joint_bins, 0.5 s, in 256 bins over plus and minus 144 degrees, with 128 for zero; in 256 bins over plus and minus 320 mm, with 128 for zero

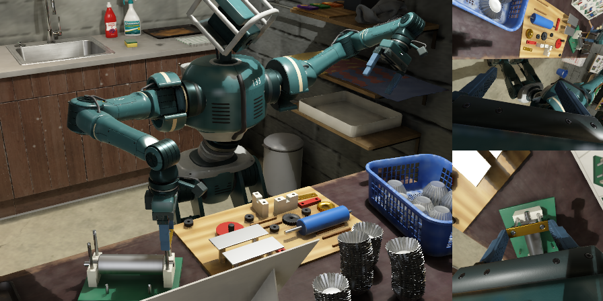R joints 112 59 -113 86 -79 86 -39, 499 -377 143, 1 0 -100, 90 -44 0, 76. L joints 53 113 -29 100 148 -104 11, 264 420 346, 10 -61 -79, -2 -79 61, 110. Torso joints 380. Base. Camera 1522 -715 851, -82 39 -42, 43 90 0

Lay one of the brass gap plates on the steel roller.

122 128 127 128 125 122 129 152 128 128 128 128 128 128 128 255 128 128 128 128
